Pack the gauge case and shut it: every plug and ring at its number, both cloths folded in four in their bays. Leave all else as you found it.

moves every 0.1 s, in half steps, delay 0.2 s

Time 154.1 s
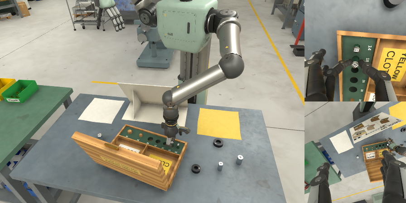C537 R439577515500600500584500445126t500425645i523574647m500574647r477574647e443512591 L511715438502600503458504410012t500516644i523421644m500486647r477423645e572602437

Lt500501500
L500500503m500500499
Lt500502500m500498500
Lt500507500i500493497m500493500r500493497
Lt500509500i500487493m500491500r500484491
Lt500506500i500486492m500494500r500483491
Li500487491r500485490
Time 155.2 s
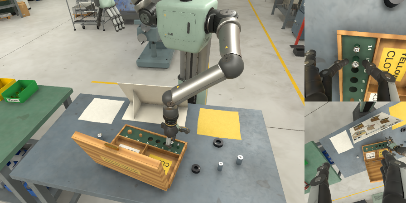C537 R439577515500600500584500445126t500425645i523574647m500574647r477574647e443512591 L511715438502600503458504410032t500526645i523403634m500476647r477402633e572602437

L524448488t500502500m500498500
L549452473t500501500m500499500r500499499
L569472463499500502500t500502500m500497500
L580490457t500501500m500499500
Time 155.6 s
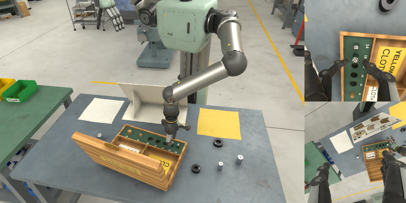C537 R438578515500600500584500445126t500425645i523574647m500574647r477574647e443512591 L513708437502600503458504410034t500527645i523397629m500475647r477398630e575598435

L583500456t500502500m500498500
L580498454t500501500m500499500
L581496452497500500500t500502500m500498500e559486503
L580496454t500501500m500499500
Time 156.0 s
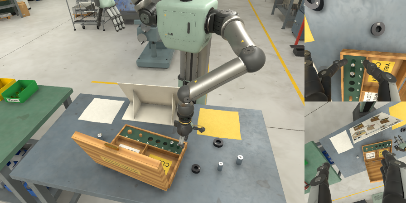C537 R439577515500600500584500445126t500425645i523574647m500574647r477574647e443512591 L529705428501600503458503410037t500528645i523398629m500473647r477398629e591594434

L583498454t500502500m500498500
L584500455t500501500m500499500
L581498452497500500500t500502500m500498500
L578498453t500501500m500500499
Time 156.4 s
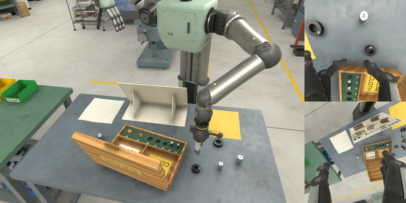C537 R439577515500600500584500445126t500425645i523574647m500574647r477574647e443511591 L547704417501600502457502410040t500530645i523398629m500472647r477398629e605592436

L569504459t500502500m500498500
L559512466499500502500
L538520481
L516526494m500499500e492508497
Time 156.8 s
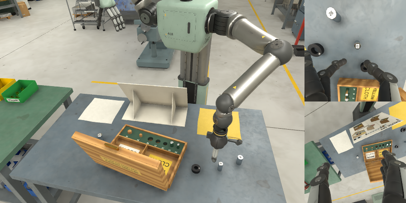C537 R439577515500600500584500445126t500425645i523574647m500574647r477574647e443511591 L565705405500600501457501410044t500531645i523398629m500470647r477398629e617592439

L502518501498500499500
hold
hold
hold
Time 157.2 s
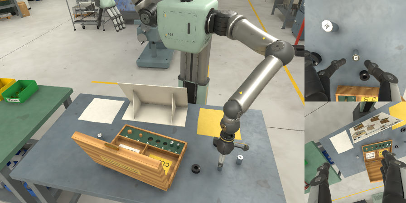C537 R439577515500600500584500445126t500425645i523574647m500574647r477574647e444512591 L569710403500600500457500410046t500532645i523398629m500469647r477398629e617593439

hold
hold
L499508502m500501500
L499518502t500498500m500502500
